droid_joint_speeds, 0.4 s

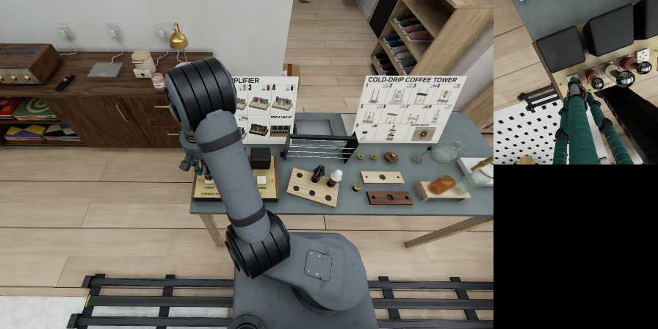R joints -72 44 33 111 -11 42 -5, 416 320 145, 0 0 -100, 40 -92 0, 41. Torso joints 769. Base. Camera 9 170 829, 53 0 -85, 1 -100 0

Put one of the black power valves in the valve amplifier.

[0.00, 0.00, 0.04, 0.00, 0.01, -0.05, 0.02, 0.72, 0.000, 0.000, 0.000, 0.000]
